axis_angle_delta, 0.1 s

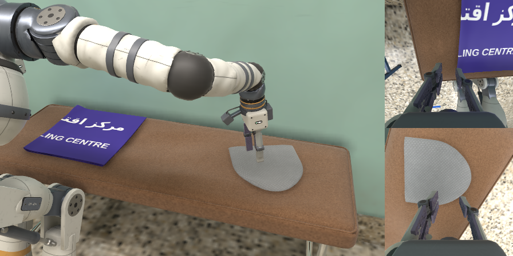R 296 -616 101, 12 -13 -99, -89 -45 -5, 47. L 304 178 137, -8 -10 -99, 0 -99 10, 30. Camera -561 -698 664, 82 26 -50, 30 -95 -1

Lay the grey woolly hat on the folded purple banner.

right position: -1.5 -5.3 -0.6; rotation: -0.05 0.22 -0.97 4.6
left position: 0.0 0.0 0.0; rotation: 0.88 0.39 -0.28 0.1
